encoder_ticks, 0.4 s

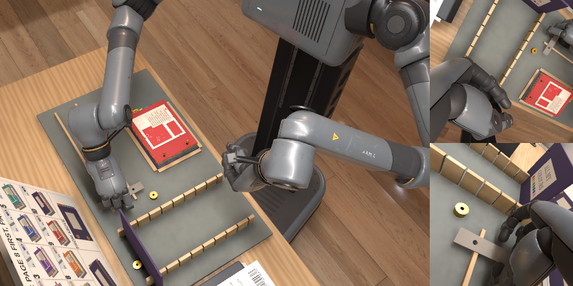R joints 30 39 -42 90 66 -54 -30, 580 -119 18, 0 0 -100, 44 90 0, 17, tips 17 23 108, 26 68 109, 6 44 75, -13 40 67. L joints 30 57 -23 125 99 -91 111, 432 85 257, -50 -79 -36, -34 -20 92, 5, tips 17 -36 124, 24 -58 124, 6 -58 124, -14 -58 121. Torso joints 730. Camera 903 357 1091, -47 -31 -83, -63 77 6
2387,2493,1568,3073,2801,1428,1707,17,17,23,108,26,68,109,6,44,75,-13,40,67,2387,2699,1783,3465,3173,1008,3313,5,17,-36,124,24,-58,124,6,-58,124,-14,-58,121,730

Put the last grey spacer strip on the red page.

2385,2490,1566,3068,2799,1433,1704,15,17,24,107,26,68,109,6,43,75,-13,40,67,2387,2699,1782,3465,3173,1008,3313,5,17,-36,123,24,-57,124,6,-58,125,-14,-58,121,730
